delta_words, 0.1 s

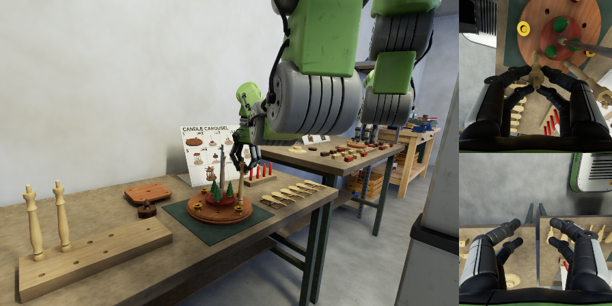R 617 140 1021, 0 100 0, -74 0 -67, 46, tips 18 -31 147, 18 31 146, -18 31 146, -18 -31 146. L 67 235 802, 0 100 0, -83 0 55, 14, tips 18 16 146, 18 -14 146, -18 -9 144, -18 9 144. Base. Camera 1160, 1 22 97, 100 -5 0

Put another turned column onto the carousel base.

R right 0 open 1t500499500i500500500m500500500r500500500 L right 0 tipaway 0 open 15t500508500i500492500m500488502r500512502 B500500500
